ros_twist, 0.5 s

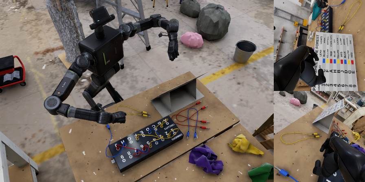R 363 -288 160, -14 8 -99, 37 93 3, 17, tips 17 25 106, 17 69 108, 6 43 75, -9 40 66, -21 39 59. L 433 300 335, 42 10 -90, -25 97 -1, 16, tips 17 -25 106, 17 -69 108, 7 -44 74, -10 -40 66, -21 -39 59. Base. Camera 936 -779 1365, -40 49 -77, 79 61 -3

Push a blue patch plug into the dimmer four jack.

right_twist: {linear: {x: -0.145, y: -0.062, z: -0.126}, angular: {x: 0.18, y: 0.52, z: -0.10}}
right_gripper: {position: 0.017}
right_thumb: {thumb_x: 0.000, thumb_y: 0.000, thumb_z: 0.000}
right_index: {index_x: 0.000, index_y: 0.000, index_z: 0.000}
right_middle: {middle_x: 0.000, middle_y: 0.000, middle_z: 0.000}
right_ring: {ring_x: 0.000, ring_y: 0.000, ring_z: 0.000}
right_little: {little_x: 0.000, little_y: 0.000, little_z: 0.000}
left_twist: {linear: {x: -0.001, y: 0.000, z: 0.001}, angular: {x: 0.00, y: 0.00, z: 0.00}}
left_gripper: {position: 0.016}
left_thumb: {thumb_x: 0.000, thumb_y: 0.000, thumb_z: 0.000}
left_index: {index_x: 0.000, index_y: 0.000, index_z: 0.000}
left_middle: {middle_x: 0.000, middle_y: 0.000, middle_z: 0.000}
left_ring: {ring_x: 0.000, ring_y: 0.000, ring_z: 0.000}
left_little: {little_x: 0.000, little_y: 0.000, little_z: 0.000}
cmd_vel: {linear: {x: 0.000, y: 0.000}, angular: {z: 0.000}}
